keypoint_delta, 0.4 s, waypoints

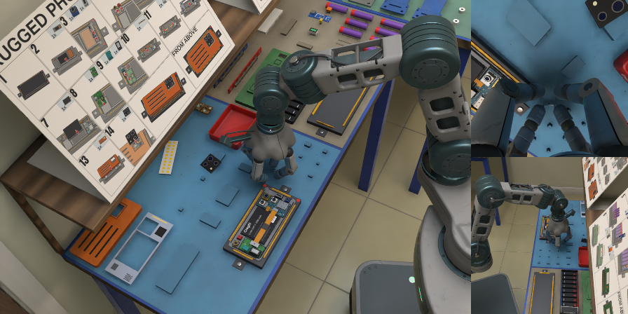R -3 1033 709, -5 100 -1, 52 4 85, 25, tips 0 -22 158, 22 0 158, 0 22 157, -22 0 157. Base. Camera 1061, -6 81 58, 100 8 0

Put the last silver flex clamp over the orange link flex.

R501502499506500513492499490t500508500i492500500m500495500r505500500 B500500500
